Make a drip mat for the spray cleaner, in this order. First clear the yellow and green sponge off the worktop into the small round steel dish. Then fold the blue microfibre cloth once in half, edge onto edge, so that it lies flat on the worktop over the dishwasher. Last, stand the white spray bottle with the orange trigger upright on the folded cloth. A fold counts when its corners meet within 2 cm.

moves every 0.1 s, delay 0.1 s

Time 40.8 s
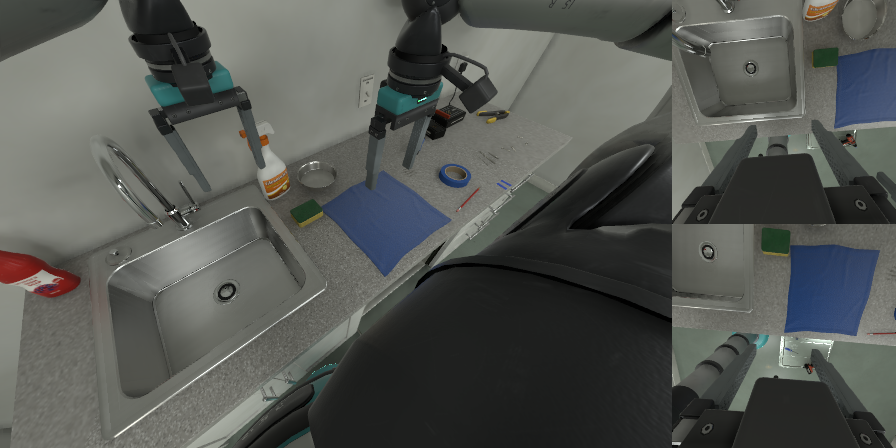C552 R522567328499600500580501560080e587510309 L457562320499600499580501560080e420513266

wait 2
R500500501500502500500
R500500503500505501500
R499499504500508502500
R499499506500510502500
R499499508500513502500
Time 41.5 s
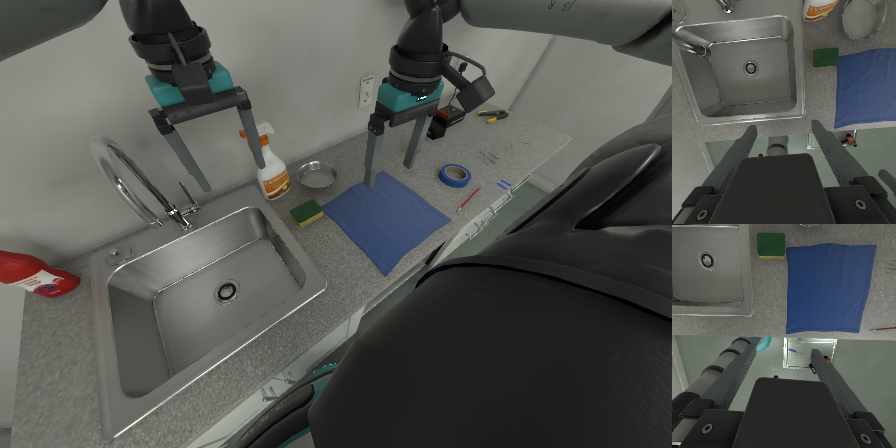C552 R521567329497600500585502553080e587511308 L457562320499600499580501560080e419513266

R499500510500517503500
R499500511499520504500
R499499512498522504500e502513501
R499499514498524504500
R498500515498527504500
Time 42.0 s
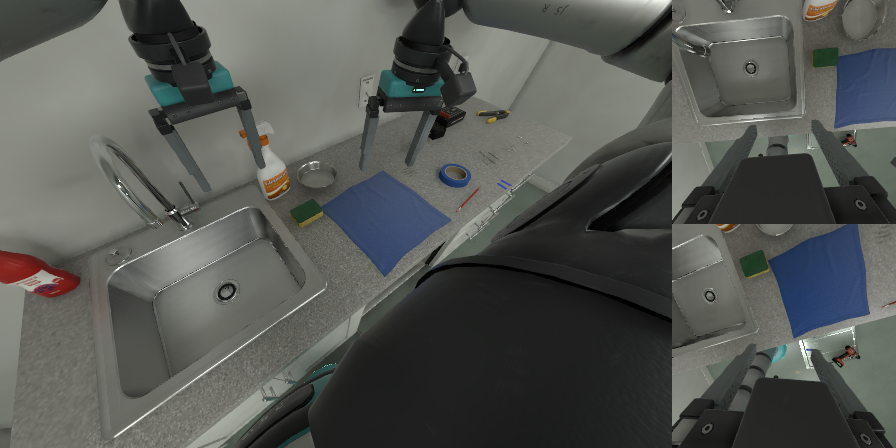C552 R521567335491600500598509520080e588515309 L457562320499600499580501560080e419513266

R498500516497530505500e501515502
R499501516496532505500e499521503
R498502517495533506500e497520505
R497503518494535505500e497517504 Le500502500
R496503518492536505500e495516506
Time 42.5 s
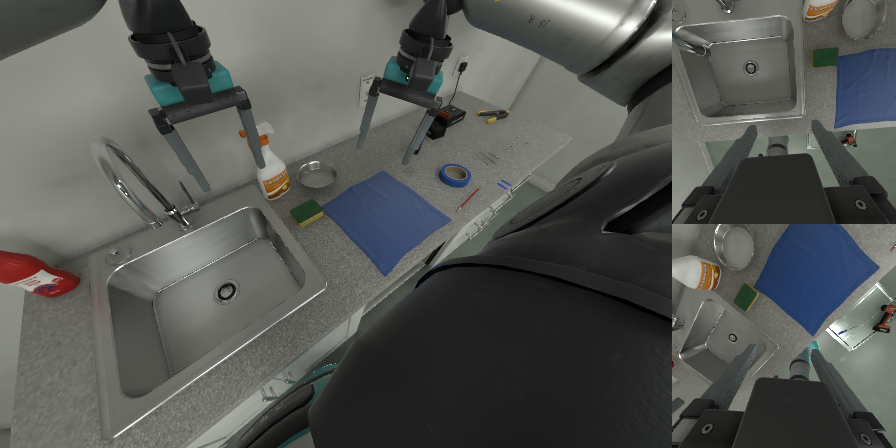C552 R520567344482598499591517462080e587523310 L457562320499600499580501560080e419513266

R496502519491537506500e494516505
R496505518490538505500
R495506517489539504500
R492505517488539504500
R491506517486539504500
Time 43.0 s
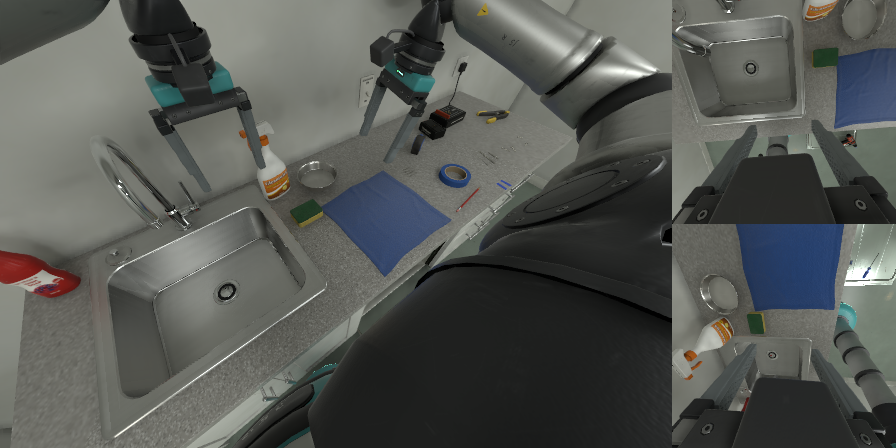C552 R518570353472596497542510410080e584533313 L457562320499600499580501560080e419514266

R490507516485540503500
R489508515484540503500
R488507514483539502500
R486507513482538501500
R484507513482537499500
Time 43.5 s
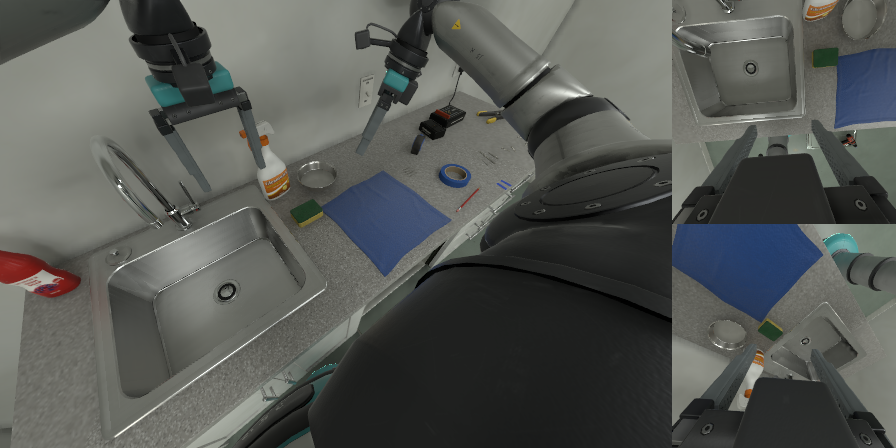C552 R512574362463593492471480406080e576541318 L457562320499600499580501560080e419514266

R483507512482536498500
R482506510482536498500
R482505509483534497500
R482504508483533496500e480501510
R481503507483532495500e480500509
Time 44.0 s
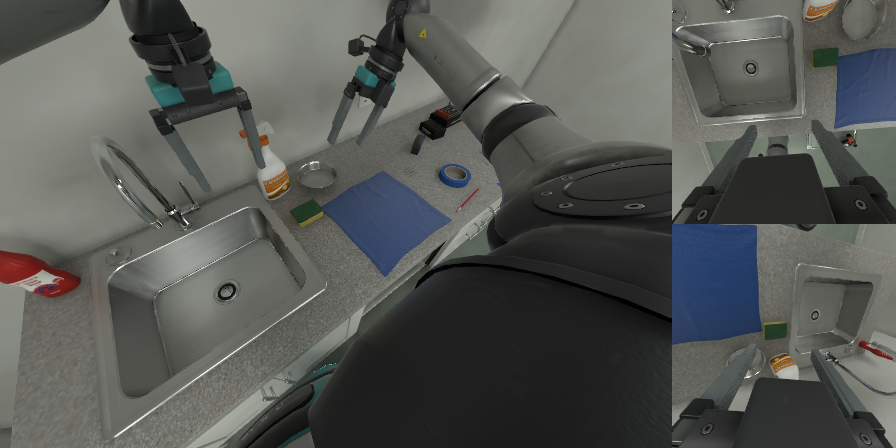C552 R502577367460590486421458454080e564546324 L457562320499600499580501560080e419514266

R480502506483531495500e479499509
R481502505484529494500e479498508
R482501505485528493500
R482500504486526493500
R482499503487525493500
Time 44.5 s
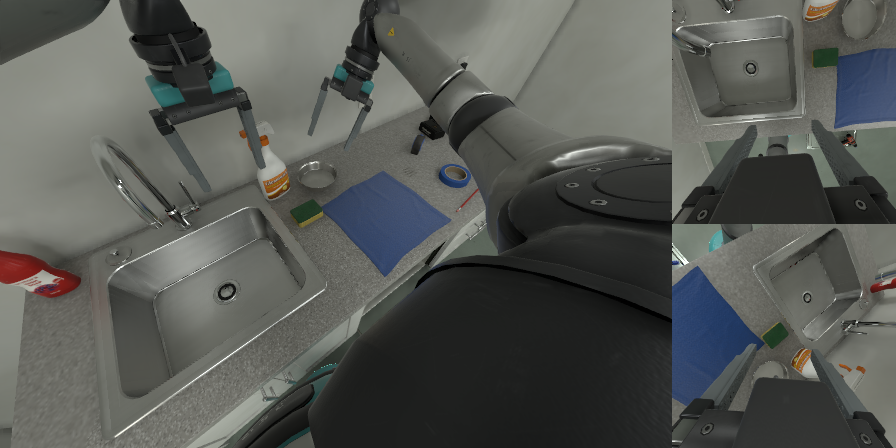C552 R492578370461590480408463516080e553545328 L457562320499600499580501560080e419514266

R484499502489524493500
R485498502490522493500
R486497501490520493500
R487497501491518493500e486491504
R489497501493517494500
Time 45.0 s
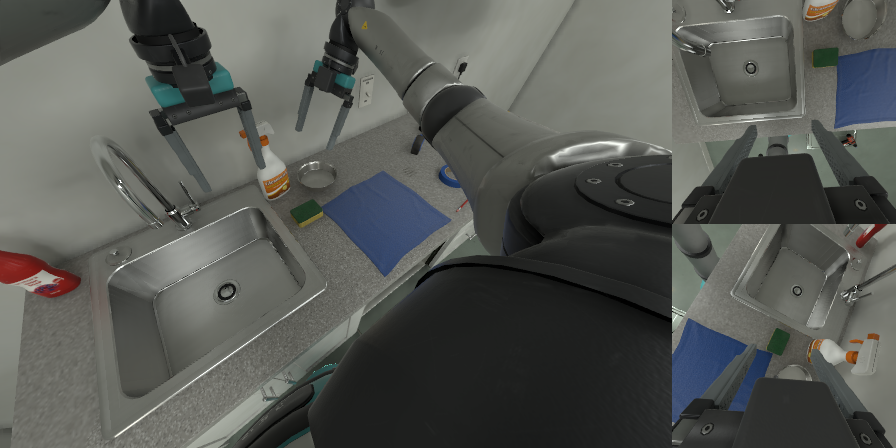C552 R483577371464590477420483557080e542543331 L457562320499600499580501560080e420514266

R491497501494515495500
R492498500494513495500
R493498501495511496500
R494498501497509497500
R496498500498506497500
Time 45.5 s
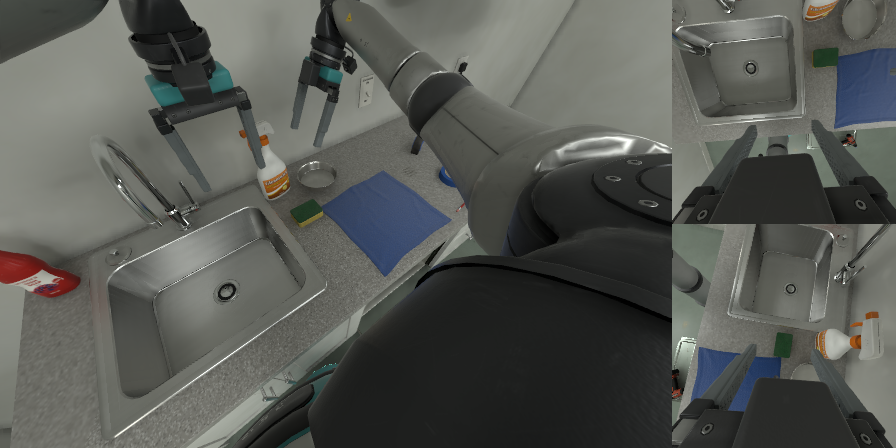C552 R479576371466591476436497577080e536540332 L457562320499600499580501560080e420514266

R497498500498504498500
R498499500499502499500
hold
hold
hold
R500501500 L500501500
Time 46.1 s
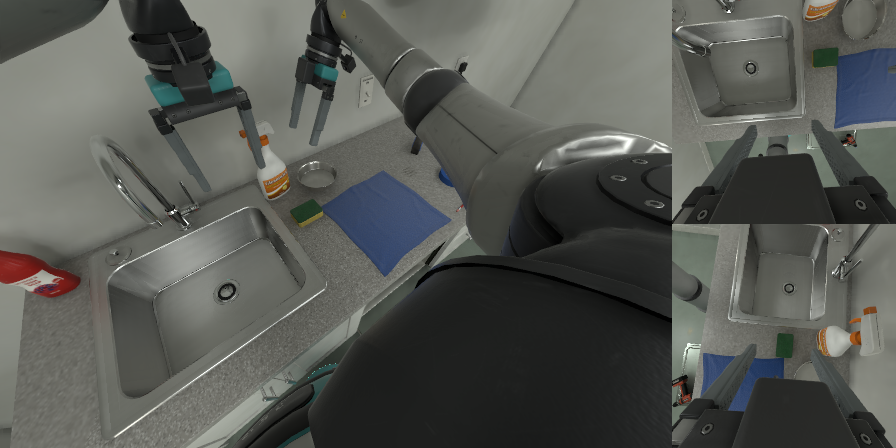C552 R478575371467591476440500580080e534539333 L457562320499600499580501560080e419514266

R500505500e501504500 L500505500e500503500
R500510500e501509500 L500510500e500508500
R500515500e501515500 L500515500e500514500
R500519500e500519500 L500519500e500519500
R500523500e501521500 L500523500e499522500
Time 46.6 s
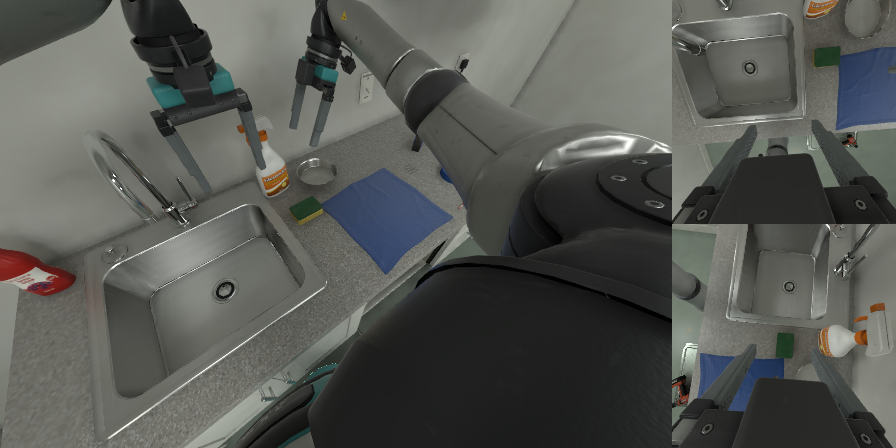C552 R478576371467591476440500580080e535538333 L457563320499600499580501560080e420513266

R500524500e501522500 L500524500e499523500
R500523500e500522500 L500523500e500522500
R500521500e500521500 L500521500e500521500
R500520500e500521500 L500520500e500520500
R500522500e500522500 L500522500e500522500
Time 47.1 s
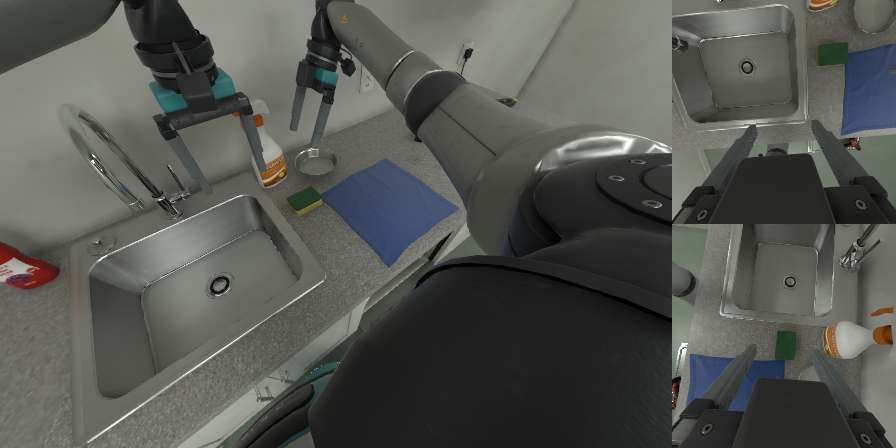C552 R478577371467591476440500580080e535538332 L457564320499600499580501560080e419513266

R500523500e500523500 L500523500e500523500
R500523500e500523500 L500523500e500523500
R500522500e500523500 L500522500e500522500
R500522500e500522500 L500521500e500522500
R500521500e500522500 L500522500e500522500
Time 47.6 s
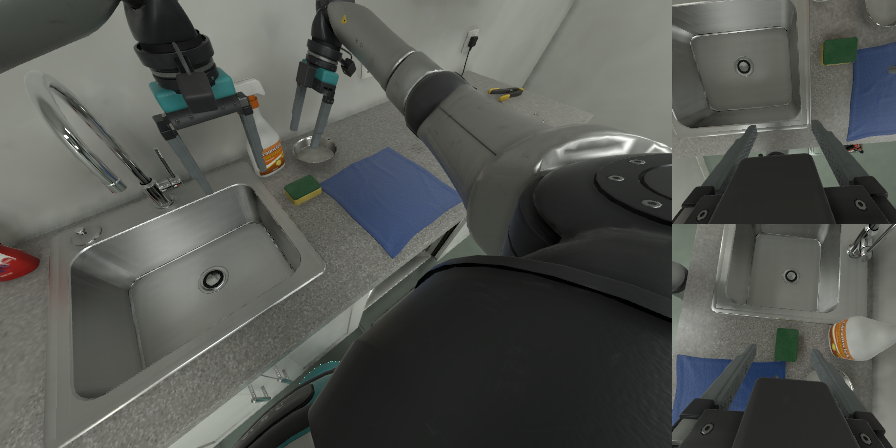C552 R478577371467591476440500580080e535538332 L457564320499600499580501560080e419513266

R500522500e500522500 L500522500e500522500
R500521500e500522500 L500521500e500521500
R500522500e500522500 L500522500e500522500
R500522500e500522500 L500523500e500522500
R500522500e500522500 L500522500e500522500
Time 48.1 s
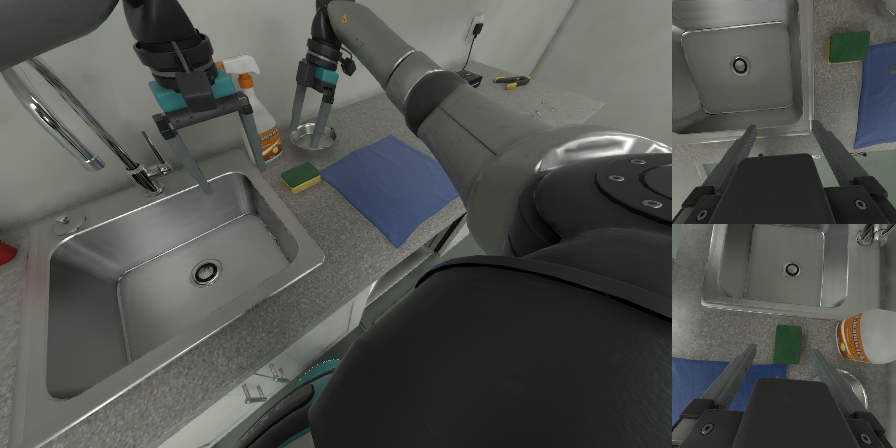C552 R478577371467591476440500580080e535538332 L457564320499600499580501560080e419513266

R500521500e500522500 L500521500e500522500
R500522500e500522500 L500522500e500522500
R499521500e500521500 L500521500e500522500
R500518500e499520500 L500517500e501520500
R500512500e499516500 L500512500e501515500
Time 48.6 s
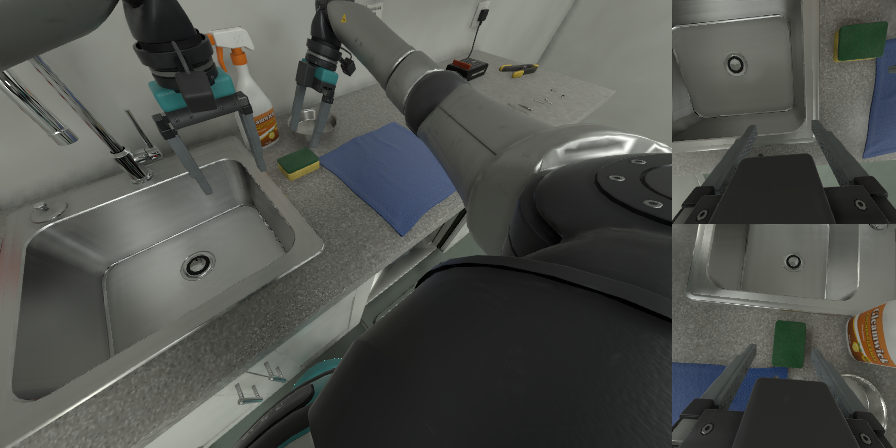C552 R478576371467591476440500580080e535538332 L457563320499600499580501560080e419513266

R500507500 L500507500
hold
hold
hold
hold
